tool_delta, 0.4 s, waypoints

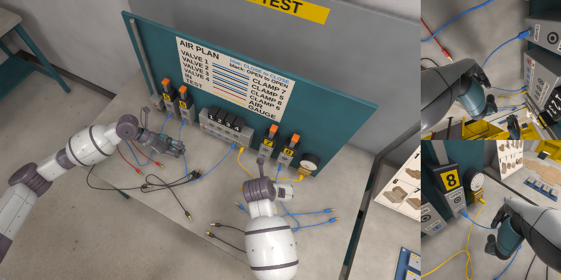R 215 1047 327, -14 94 31, 97 19 -13, 8, tips 24 38 133, 26 79 136, 9 54 93. L -138 1021 497, 96 4 -29, 3 -100 -1, 9, tips 24 -37 133, 26 -79 135, 9 -54 93. Base. Camera 1949, -3 88 47, 100 3 0

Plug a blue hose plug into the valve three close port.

R445464511504496448499t500499500i500500500m500501500 L518499415500500500501t500500500i500499500m500500500
